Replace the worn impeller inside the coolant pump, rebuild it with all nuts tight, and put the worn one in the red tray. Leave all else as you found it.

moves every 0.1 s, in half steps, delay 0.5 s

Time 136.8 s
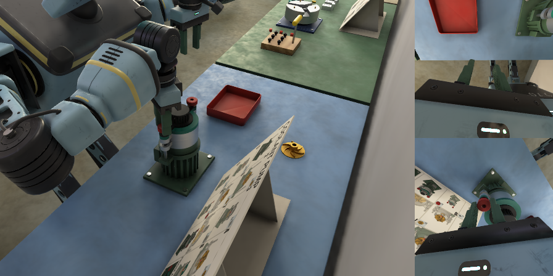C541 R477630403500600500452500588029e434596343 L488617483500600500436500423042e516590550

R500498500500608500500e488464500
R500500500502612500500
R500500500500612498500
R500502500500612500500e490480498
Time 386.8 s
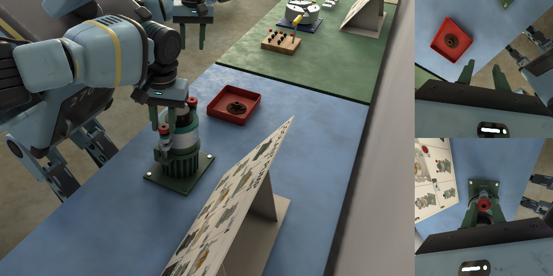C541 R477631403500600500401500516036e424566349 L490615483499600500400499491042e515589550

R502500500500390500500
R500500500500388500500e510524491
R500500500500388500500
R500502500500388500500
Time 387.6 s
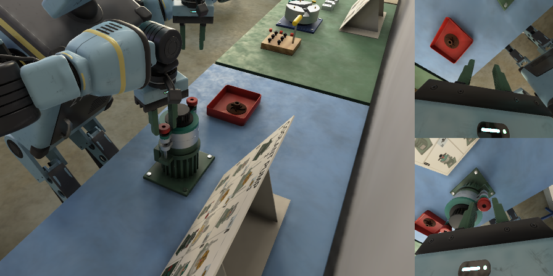C541 R477631403500600500428500430037e426573346 L490615483499600500400499491042e515589550

R500500500500388500500e510520500
R500500500500388500500
R500500502500388500500
R500500502500388500500e508520499
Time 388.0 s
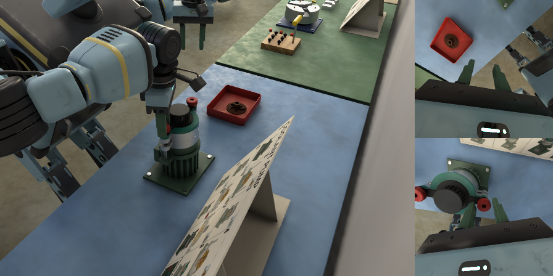C541 R477631403500600500504500400037e428578344 L490615483499600500400499491042e515589550

R502500500498388500500
R500500500500388500500
R500500500500388502500e507522497
R500502500500388500500
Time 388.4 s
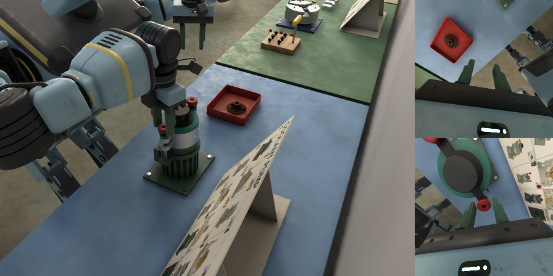C541 R477631404500600500583500444037e430585343 L490615483499600500400499491042e515589550

R500500500500388500500e506514501
R500500500500388500500
R500500500498388500500
R500502500498388500500
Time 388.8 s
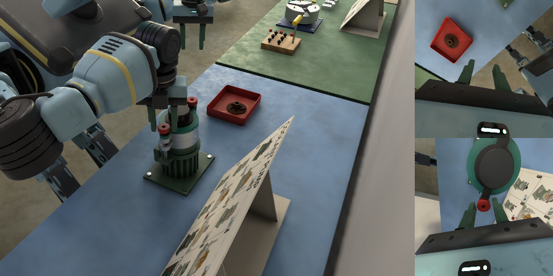C541 R477631404500600500599500514037e432588343 L490615483499600500400499491042e515589550

R500500500500388500500e506512503
R500500500500388502500
R500500500500386502500
R500500502500408500500
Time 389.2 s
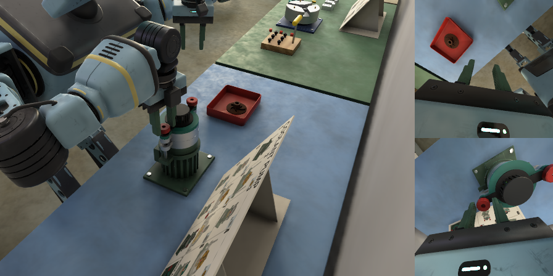C541 R477631404500600500548500588037e433593343 L490615483499600500400499491042e515589550

R502500500500452500500
R500500500
hold
hold
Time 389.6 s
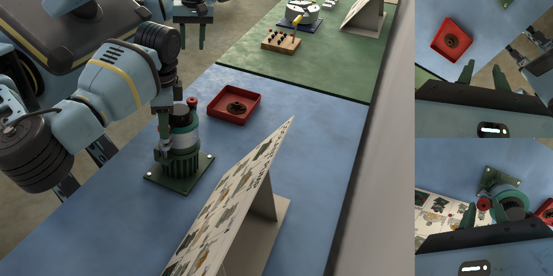C541 R477631404500600500477500597037e434596343 L490615483499600500400499491042e515589550

R500500500500500500463
hold
R500500502500500500500
hold
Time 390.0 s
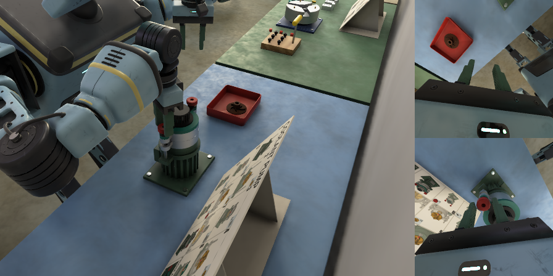C541 R477631404500600500447500585037e435598344 L490615483499600500400499491042e515589550

R500500502500522500500e492476497
R500500502500564498500e486460498
R500500502500598498500
R500500502500610498500e492474501
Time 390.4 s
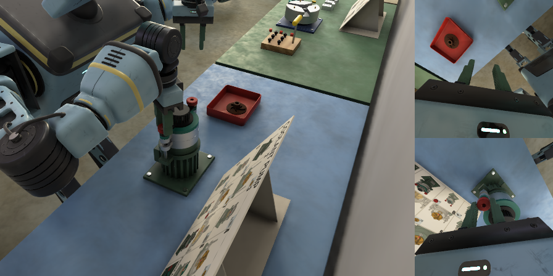C541 R477631403500600500447500585028e435598344 L490615483499600500400499491042e515589550

R500500502500614500500
R500500502500614500500
R499500504502612500500e494480501
R499500504502612498500
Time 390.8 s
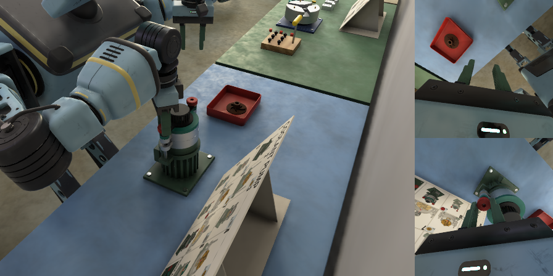C541 R477631403500600500476500597028e434594343 L490615483499600500400499491042e515589550

R499500504502612498500
R499500504502614498500e491476503
R501500504502614498500
R501502504502612498500
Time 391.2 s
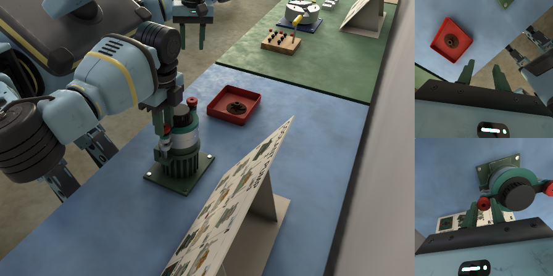C541 R477631403500600499556500583028e432589343 L490615483499600500400499491042e515589550

R501502504502612498500
R503502505500612498500e493476505
R503502505500612498500
R503502505501610496500
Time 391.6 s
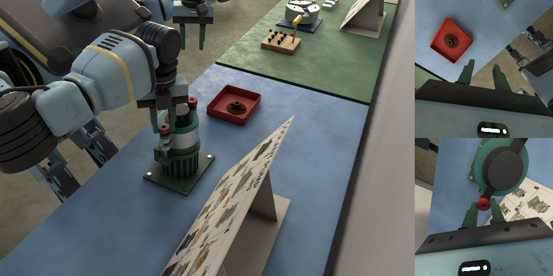C541 R477631403500600499600500504028e430583344 L490615483499600500400499491042e515589550

R503502505501610496500
R504502503500610498500
R504502503500612498500
R504502503500614498500
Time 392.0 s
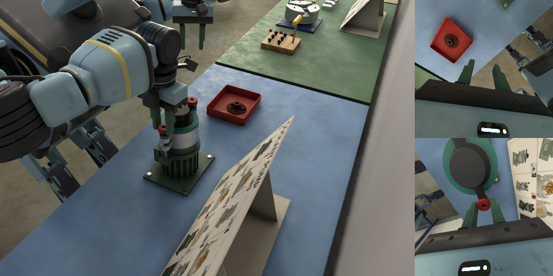C541 R477631403499600499570500429028e429579345 L490615483499600500400499491042e515589550

R504502503500612498500
R504502501500612498500e490470511
R504502501500614498500
R504502501500614498500
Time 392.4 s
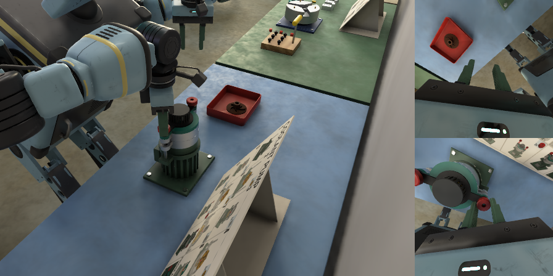C541 R477631403500600500496500400028e427575345 L490615483499600500400499491042e515589550

R504502501500612498500
R504502501501612496500e489468514
R502502500501596496500
R502502500500554498500
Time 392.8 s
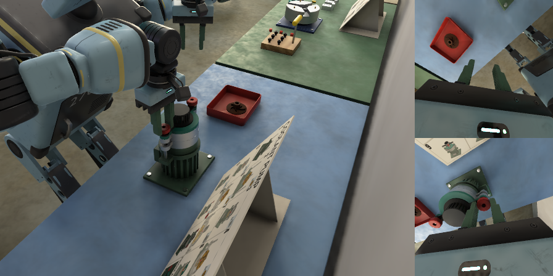C541 R477631404500600499423499436028e426569347 L490615483499600500400499490042e515589550

hold
hold
R502502500500498498510
R502502500500498498508
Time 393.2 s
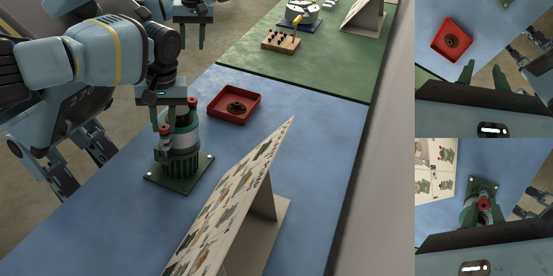C541 R477631404500600500400500509028e424564350 L490615483499600500400499491042e515589550

hold
hold
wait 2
R500498500500496500500
R500498500500462500500e508526487
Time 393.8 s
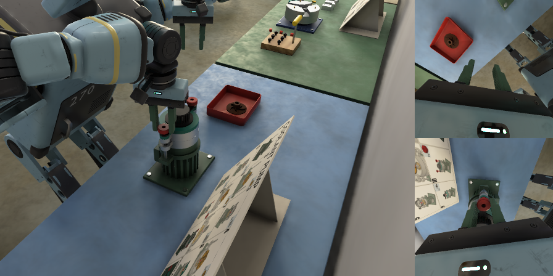C541 R477631404500600500401500517028e423563350 L490615483499600500400499491042e515589550

R500500500498418500500
R500502498498394502500
R500500500500390502500
R500500500500388500500
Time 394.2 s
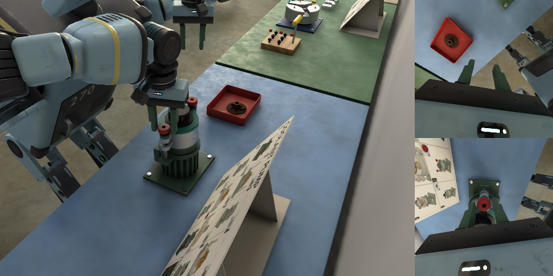C541 R477631404500600500401500515036e424563350 L490615483499600500400499490042e515589550

R500500500500388500500
R500500500498388500500
R500500500498388500500e507520495
R500500500498390502500
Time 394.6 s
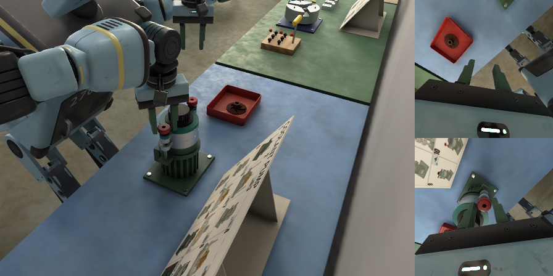C541 R477631404500600500414500448036e426571347 L490615483499600500400499491042e515589550

R500500500500392502500e505514497
R500502500500390502500e503510496
R498500500500388500500
R498500500500388500500
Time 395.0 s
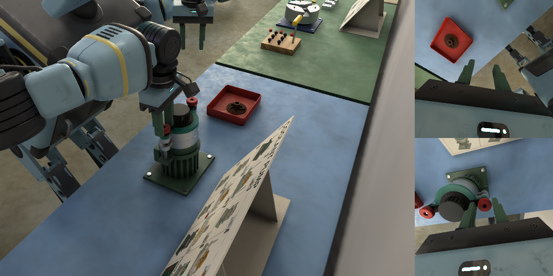C541 R477631404501600500471500404036e428576345 L490615483499600500400499491042e515589550

R500500498500388500500e507522497
R502500500500388502500
R500500500498388502500
R500500500498388500500e506516499
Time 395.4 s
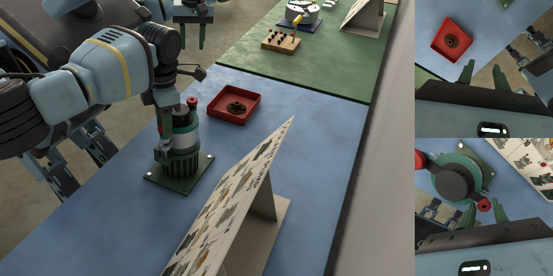C541 R477631404500600499550499413036e429579344 L490615483499600500400499491042e515589550

R500500500500388500500
R498500500500388500500
R500502500500388500500
R500500500498388502500e508516501
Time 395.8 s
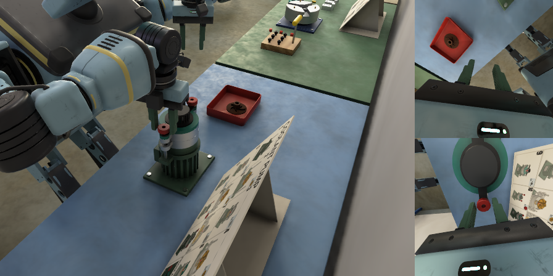C541 R477631404500600500598500478036e430584343 L490615483499600500400499491042e515589550

R500500500498388502500
R500500500500388500500
R500502500500388500500e506518501
R500500500498388500500
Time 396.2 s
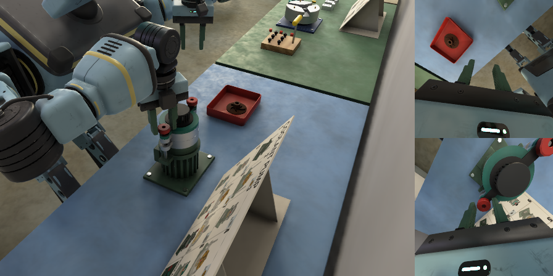C541 R477631403501600500582499558036e432589343 L490615483499600500400499491042e515589550

R500500500498390502500
R500500500500420502500
R500500500500464500500
hold
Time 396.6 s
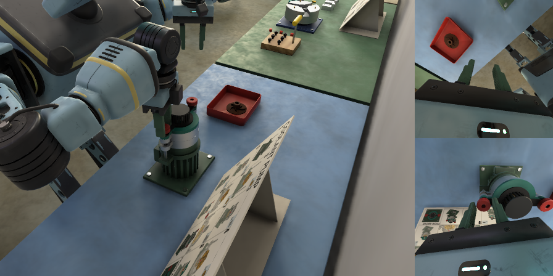C541 R477631403501600500512500599036e433593343 L490615483499600500400499491042e515589550

hold
R500500500500502500464
hold
hold
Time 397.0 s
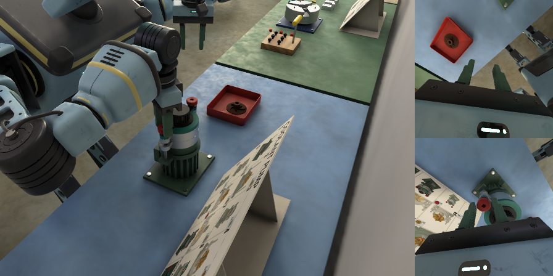C541 R477631403500600500447500585036e435597343 L490615483499600500400499491042e515589550

hold
R500500502500502500500e498490500
R500500502500530500500e490464500
R500500502500572500500
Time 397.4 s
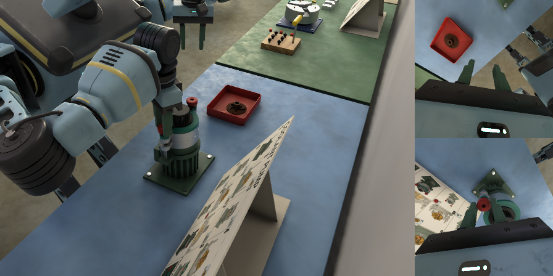C541 R477631403501600500448501585029e435597343 L490615483499600500400499491042e515589550

R500500500502598500500e488472498
R500500500502604500500
R500500502502604500500
R500500502502604500500e494482501
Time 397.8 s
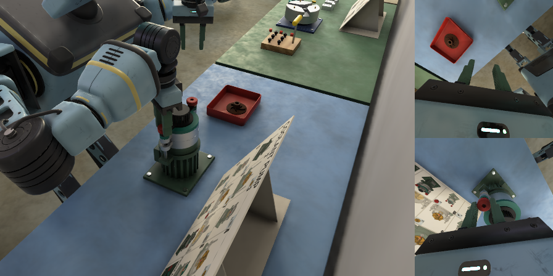C541 R477631403501600500450501587028e434596343 L490615483499600500400499491042e515589550

R500500502502604500500
R500500502502604500500
R500500502500604498500e492480501
R500500502500604498500
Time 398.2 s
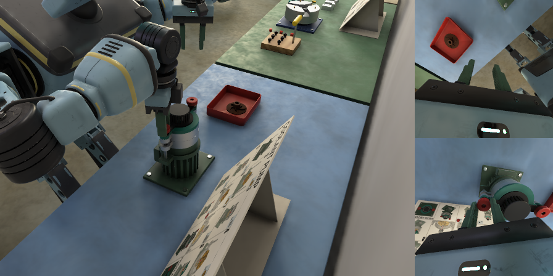C541 R477631403500600499528501596028e432589343 L490615483499600500400499491042e515589550

R500502502502604498500e491478503
R500502502502606498500
R500502502500604498500
R500502502500604498500
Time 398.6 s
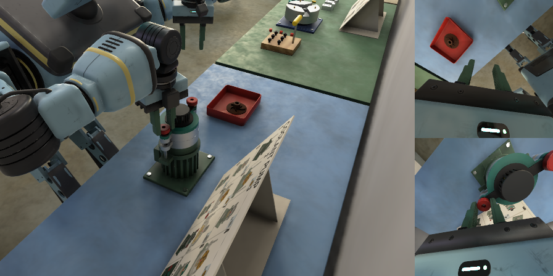C541 R477631403500600499582501558028e431586343 L490615483499600500400499490042e515589550

R500502500500604498500
R500502500500604498500
R500502500500604498500
R500502500500604498500
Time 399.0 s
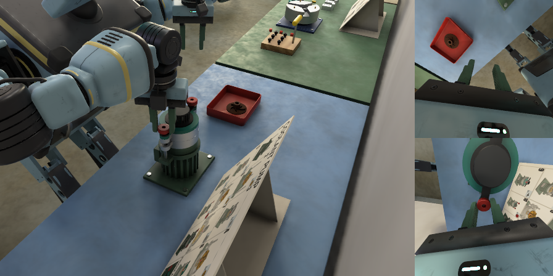C541 R477631403500600500597500474028e429580344 L490615483499600500400499491042e515589550

R500502500500604500500e492474509
R500502500500606500500
R500502500500606500500
R500502500500604500500
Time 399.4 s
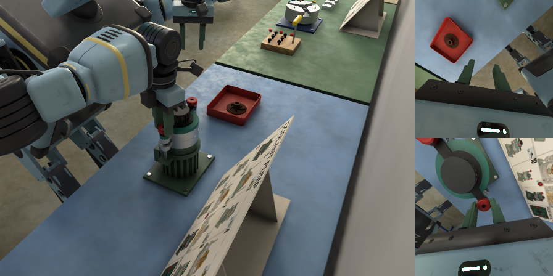C541 R477631403500600500551500414028e428577345 L490615483499600500400499491042e515589550

R500502500500604500500e492474511
R500502500500604500500
R500502500500604500500
R500502500500604498500e500502498
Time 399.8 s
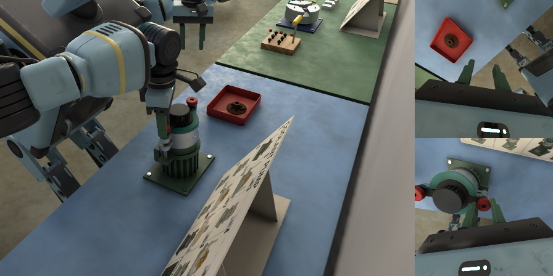C541 R477631403500600500485500401028e426573346 L490615483499600500400499490042e515589550

R500502500500604498500
R500502500500602500500
R500502500500574500500
R500502500500532500500
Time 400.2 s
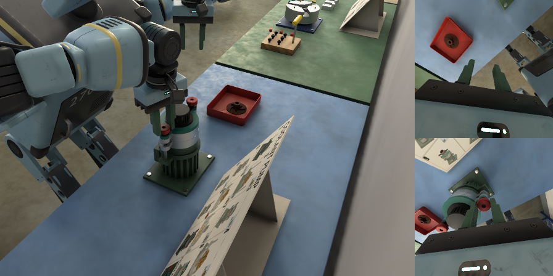C541 R477631403500600500420500439028e425568348 L490615483499600500400499491042e515589550

hold
R500502500500500500500
R500502500500500500510
R500502500500500500508
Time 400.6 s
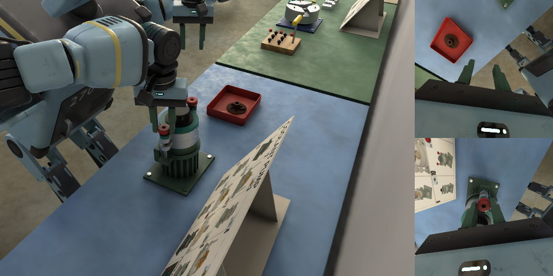C541 R477631403500600500400500509028e424566349 L490615483499600500400499491042e515589550

R500500500500498500500
R500498500500466500500
R500498500500422500500
R500500500500396500500
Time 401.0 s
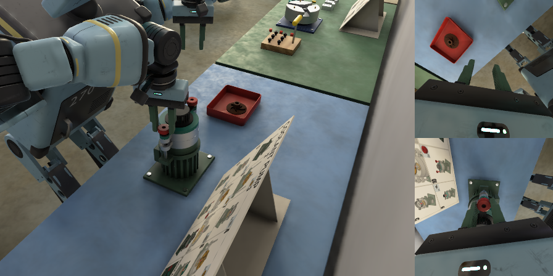C541 R477631403500600500401500517028e424565349 L490615483499600500400499491042e515589550

R502500500500388500500
R500500500500388500500e508526491
R500500500500388500500
R500500500500388500500
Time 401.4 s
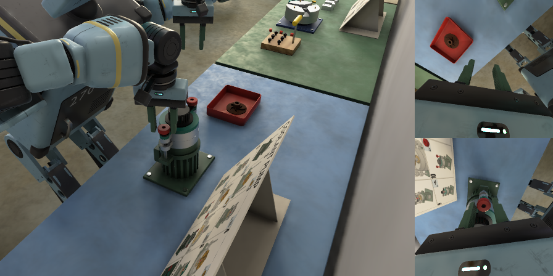C541 R477631404500600500400500500036e424566349 L490615483499600500400499491042e515589550

R502500500500388500500e509524493
R500502500500390500500
R500500500498388500500
R500500500500388500500e507522495
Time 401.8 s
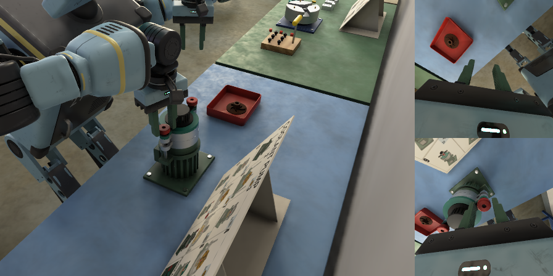C541 R477631403500600500432500426036e426572346 L490615483499600500400499491042e515589550

R500500502500388500500
R500500500500390500500
R500502500500390500500
R500500500498388500500e510518502
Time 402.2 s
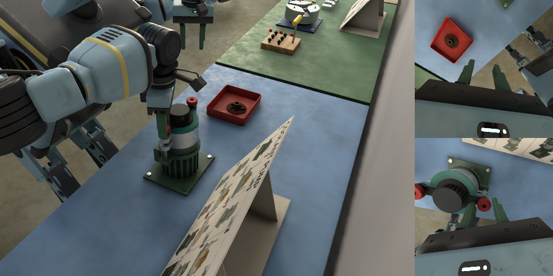C541 R477631403500600500519500402036e429579344 L490615483499600500400499491042e515589550

R500500500498388500500
R500500500500388502500
R500502500500388502500e506518499
R500500500500388500500
